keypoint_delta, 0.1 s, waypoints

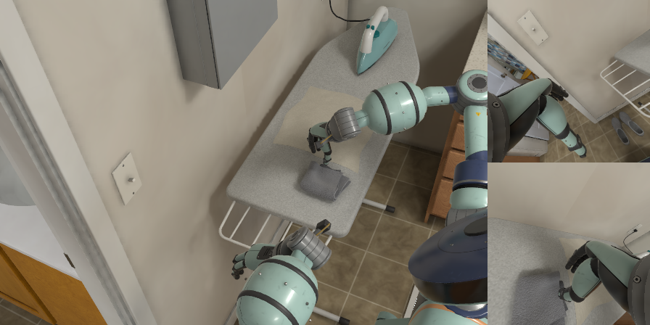R 126 1134 1049, 2 100 -3, -42 3 91, 42, tips 15 18 124, 21 75 126, 4 76 125, -13 76 122. L -36 1036 608, 0 100 0, 89 0 -46, 96, tips 15 12 123, 21 -106 124, 4 -106 125, -13 -107 122. Camera 2097, -6 74 67, 100 8 0

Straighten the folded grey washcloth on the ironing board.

R511501495488501503509499502t500500500i500500500m500500500r500500500 L500500500
